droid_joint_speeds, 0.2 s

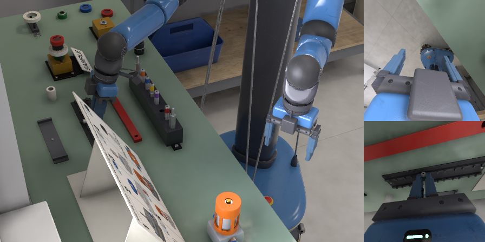R joints -1 13 82 -9 -84 38, 566 -241 881, 20 -16 -97, 61 80 0, 11. L joints 11 17 97 0 -114 -11, 519 299 981, 0 0 -100, 0 -100 0, 94. Torso joints 782. Base. Camera 1588 571 1980, -67 -35 -65, -49 87 2

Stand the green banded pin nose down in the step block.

[-0.04, -0.01, 0.32, -0.04, -0.32, -0.11, 1.00, 0.01, -0.01, 0.02, 0.00, 0.00, -0.01, 0.00, 0.000, 0.000, 0.000, 0.00]
